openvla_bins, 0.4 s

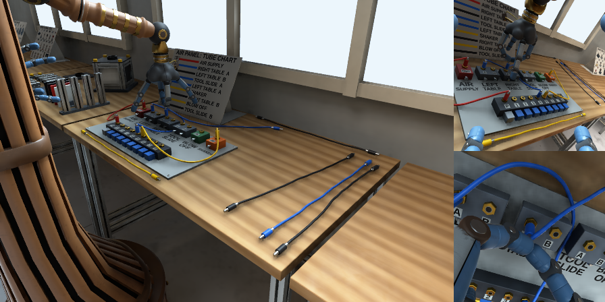R -253 -187 1321, 0 90 44, 39 40 -83, 0, tips 0 -7 163, 127 0 171, 0 8 163, -128 0 171. L -663 -279 1169, 98 -10 16, 4 -71 -70, 195, tips 0 110 179, 110 0 179, 0 -109 179, -109 0 179. Camera 505, 0 -90 -44

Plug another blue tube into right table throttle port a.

127 131 131 128 128 128 0 128 128 128 126 128 129 128 128 128 128 128 128 128 128 128 128 128 128 255 128 128 128 128 128 128 128 128 128 128 128 128
